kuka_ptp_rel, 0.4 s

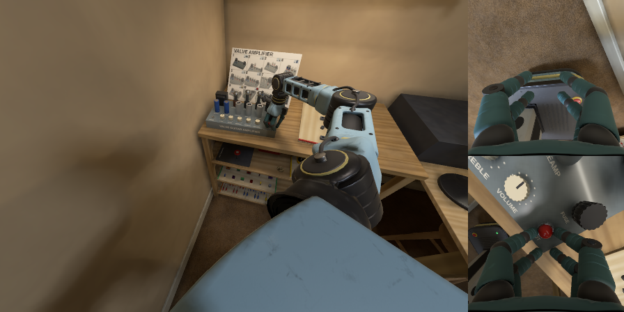R joints 48 83 -58 61 90 -79 71, 387 -651 889, 0 -1 -100, -7 -100 1, 21, tips 19 -19 131, 19 18 131, -19 14 130, -19 -14 130. L joints -1 30 -87 41 -151 13 50, 51 316 418, -10 0 -99, 98 -17 -10, 40, tips 19 28 131, 19 -28 131, -19 -28 131, -19 27 131. Torso joints 703. Base. Head -47 50. Camera 104 -58 1399, 44 -47 -77, -73 -68 0

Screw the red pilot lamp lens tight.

R: PTP_REL {A1 -0.67, A2 -0.48, A3 1.27, A4 2.06, A5 -1.17, A6 -0.55, A7 45.62}
R: GRIP(4.2)
R: SET_thumb({thumb_x -0.2, thumb_y 10.0, thumb_z -5.0})
R: SET_index({index_x 0.0, index_y -14.1, index_z -8.3})
R: SET_middle({middle_x 0.0, middle_y -12.2, middle_z -7.6})
R: SET_ring({ring_x 0.0, ring_y 12.2, ring_z -7.6})
L: GRIP(40.1)
